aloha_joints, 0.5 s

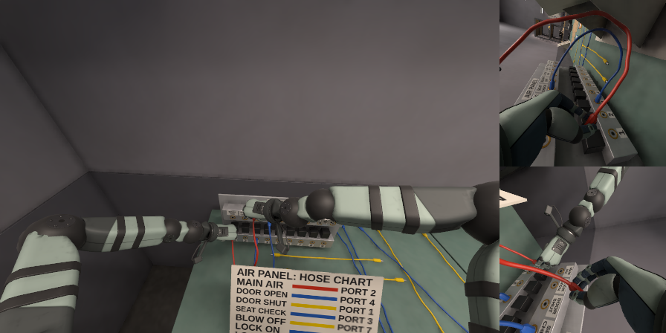R joints 124 24 59 115 23 13 -86, 503 34 1138, 49 3 -87, 18 97 14, 9, tips 11 28 105, 20 48 105, 5 51 105, -8 36 47. L joints 98 47 49 106 3 3 -128, 525 123 965, 47 -6 -88, -13 98 -14, 4, tips 13 -27 104, 13 -48 106, 5 -38 52, -9 -36 47. Torso joints 845. Base. Camera 143 10 1596, 81 9 -58, 11 -99 0
[1.707, 0.828, 0.855, 1.847, 0.045, 0.057, -2.237, 0.04, 0.013, -0.027, 0.104, 0.013, -0.048, 0.106, 0.005, -0.038, 0.052, -0.009, -0.036, 0.047, 2.160, 0.415, 1.031, 2.003, 0.394, 0.229, -1.509, 0.11, 0.011, 0.028, 0.105, 0.020, 0.048, 0.105, 0.005, 0.051, 0.105, -0.008, 0.036, 0.047, 0.845, 0.000, 0.000, 0.000]

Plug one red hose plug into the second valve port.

[1.566, 0.670, 0.847, 1.677, -0.060, -0.003, -2.300, 0.00, 0.014, -0.037, 0.101, 0.014, -0.038, 0.103, 0.005, -0.038, 0.053, -0.009, -0.036, 0.047, 2.091, 0.428, 1.011, 1.936, 0.273, 0.105, -1.680, 0.00, 0.014, 0.039, 0.101, 0.018, 0.041, 0.103, 0.005, 0.047, 0.104, -0.008, 0.036, 0.047, 0.845, 0.000, 0.000, 0.000]
